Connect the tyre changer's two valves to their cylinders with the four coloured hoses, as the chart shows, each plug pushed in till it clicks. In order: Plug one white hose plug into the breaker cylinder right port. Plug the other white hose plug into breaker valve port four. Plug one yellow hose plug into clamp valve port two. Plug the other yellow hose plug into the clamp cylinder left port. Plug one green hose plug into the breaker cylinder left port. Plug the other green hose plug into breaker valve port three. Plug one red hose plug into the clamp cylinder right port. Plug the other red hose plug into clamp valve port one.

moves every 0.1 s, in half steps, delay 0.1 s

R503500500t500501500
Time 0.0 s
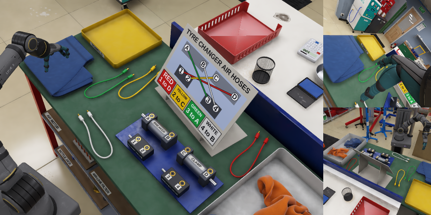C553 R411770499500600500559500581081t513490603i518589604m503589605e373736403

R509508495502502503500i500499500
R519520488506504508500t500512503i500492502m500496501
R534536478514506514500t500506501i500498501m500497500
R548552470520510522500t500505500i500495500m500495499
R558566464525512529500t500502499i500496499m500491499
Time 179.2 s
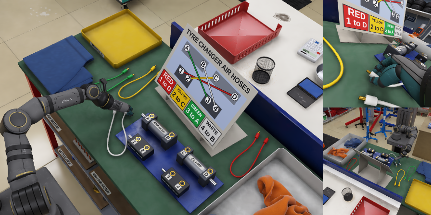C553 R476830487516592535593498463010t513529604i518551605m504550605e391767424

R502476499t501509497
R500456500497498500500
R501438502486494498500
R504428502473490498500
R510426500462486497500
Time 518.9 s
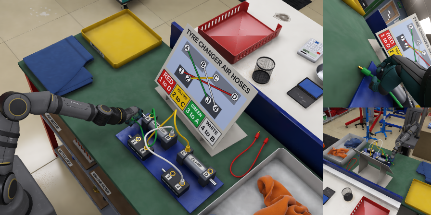C553 R489827472531595503571475566007t515526591i515553591m505536562e394748429

hold
R502500499502496499500t500501499i500499499
R502502499502488496500t500504498i500496498m500500499
R499502498502478493500t501506498i501494498m500500497
R499502496504468489500t501506498i501495498
R499500496506462488500t500498501i500502501m500500501
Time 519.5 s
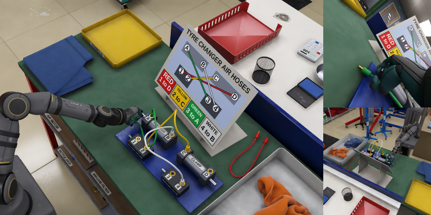C553 R489827472532595505568474569002t515529589i515550590m505536561e393749430

R499500496506460485500
R502500496506460485500i499503502
R501502494506464488500
R502502496505472491500
R502506499503482495500
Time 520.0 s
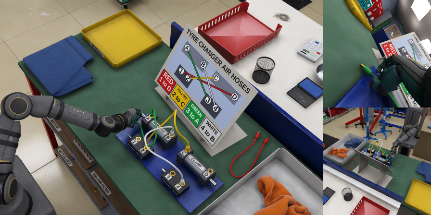C553 R488827472538591517546466582005t515527590i515552592m505536562e393754433

R504510499
R506512501
R506510501
R504508502
R503506500
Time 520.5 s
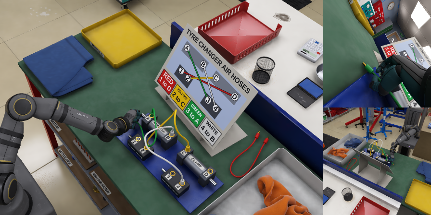C553 R489829472538590521538464585005t515527590i515552592m505536562e396757434

hold
hold
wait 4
R502498496
hold
hold
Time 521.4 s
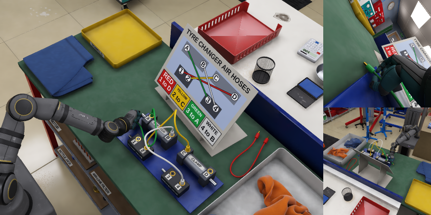C553 R489830472538590521538464585005t515527590i515552592m505536562e396757434

R502500499
hold
hold
Rt500505500i501495500
hold
Rt500505500i501495500
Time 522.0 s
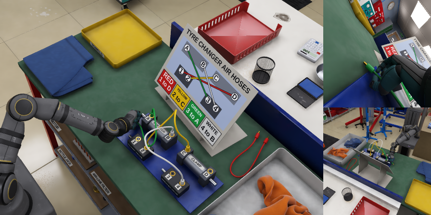C553 R489830472538590521538464585000t515530590i516549592m505536562e396757434

Ri500495499
Rt500503500i500494499
Rt500504500
Rt501501499i501498499
Rt501504497i501495497m500500499
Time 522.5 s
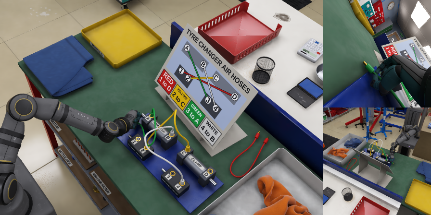C553 R489829472538590521538464585000t514531592i515546593m505536562e396757434

Rt501506497i501493496m500500497
Rt501506497
Rm500500497
Rm500500497
hold
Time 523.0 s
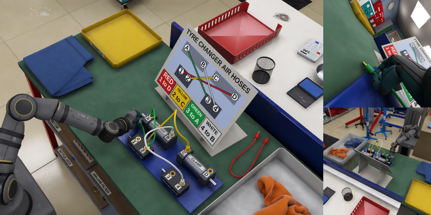C553 R489829472538590521538464585000t514531591i515546592m505536558e396757434

R500496500499502498500t501507497i501493496m500500497
R497492502495506497500
R492484503491512495500m500500498
R487476506485518494500m500500498
R485470507483524491500m500501498
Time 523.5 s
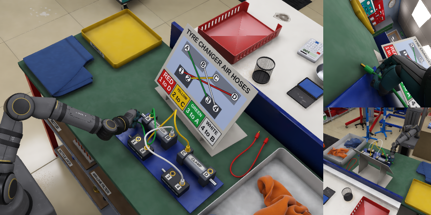C553 R488828472541590515542467585000t514531591i515546592m505536554e393756434

R482468506479528489500
R482468504477530487500m500501499
R481470502477530487500
R482470499477530487500
R482470499477530487500
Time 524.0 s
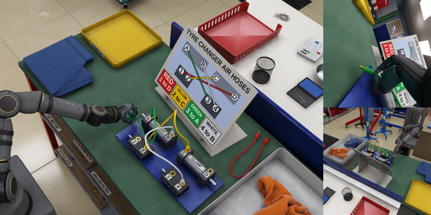C553 R485822472548587494555475579000t514531591i515546592m505538553e383751432

R482470499477530487500
R480470498477530487500
R479472493477530487500
R478474492477530487500
R479474489476530489500
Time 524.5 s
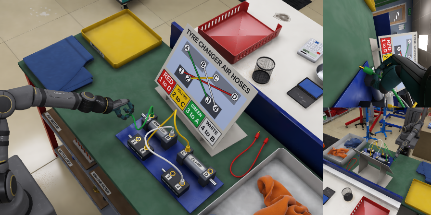C553 R482817471552581474567480571000t514531591i515546592m505538553e382745428

R477476487477530490500
R479478486477530490500e488510507
R478480485479530489500
R479482483477530487500e476528521
R480484481477530487500
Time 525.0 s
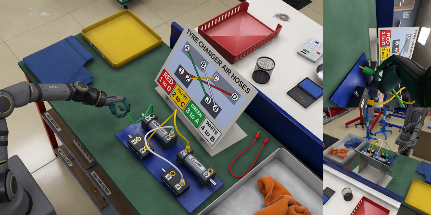C553 R477812468550571450580485558000t514531591i515546592m505538553e380746429

R480488478476528489500
R482488471476522489500
R481490464477516490500e487508503
R484488454478508492500
R489490447481502492500
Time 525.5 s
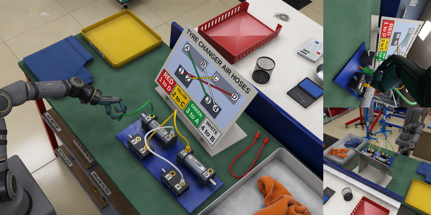C553 R473810462547559434586487549000t514531591i515546592m505538553e378749431

R493490442482500494500
R494492441482498494500
R496494437483498495500
R499494437485498494500
R500496436485498494500
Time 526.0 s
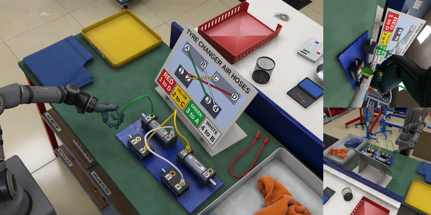C553 R472808451549549428585489551000t514531591i515546592m505538553e373747429

R504496438485498494500e484494492
R507498438483498495500
R510498439483498495500
R516500439486498496500
R518500440489498496500
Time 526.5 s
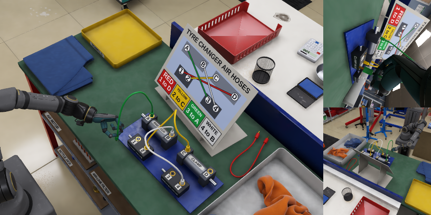C553 R473807438552538424584491554000t514531591i515546592m505538553e369746427

R523500441492496496500
R524500443
R527500443496496498500
R529502446496496498500e499514511
R532502447496496498500
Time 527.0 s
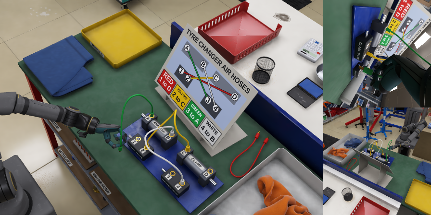C553 R477807428555534424583492556000t514531591i515546592m505538553e367748428

R535504447496496498500
R536506449496496498500
R535506454496496498500
R531506462
R525504473497498500500
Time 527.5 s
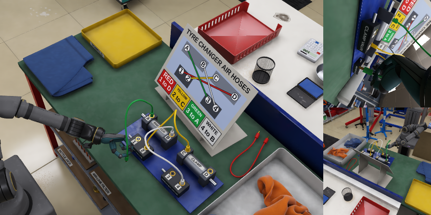C553 R484808418557531424581493558000t514531591i515546592m505538553e367756433

hold
R508500491
hold
hold
hold
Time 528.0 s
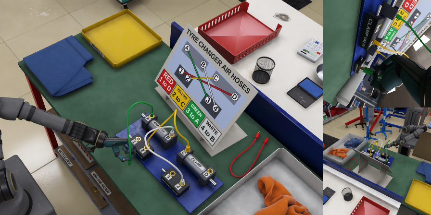C553 R486808416558531424581493559000t514531591i515546592m505538553e367758435

R509500495
R515500490503500500500
R526498482503498500500e508534517
R533498474506498501500e512544519
R536500469506498501500e525530516
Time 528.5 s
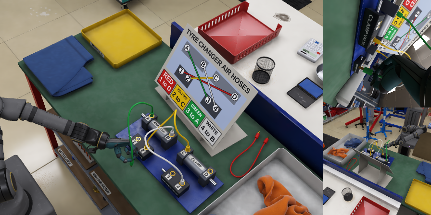C553 R488808415558531425580493559000t514531591i515546592m505538553e368761436

R540500466506498501500
R541500468506498501500
R542500469507498502500
R543500471507498502500
R546498474507498502500
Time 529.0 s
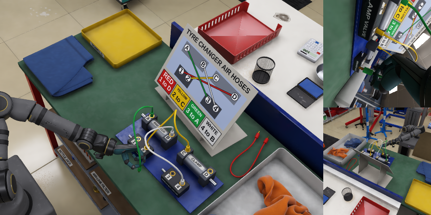C553 R497808408558535427580491559000t514531591i515546592m505538553e379757436

R547496476506496501500
R548496480506496501500
R549496484506496501500
R551496488506498501500
R552494495506498501500
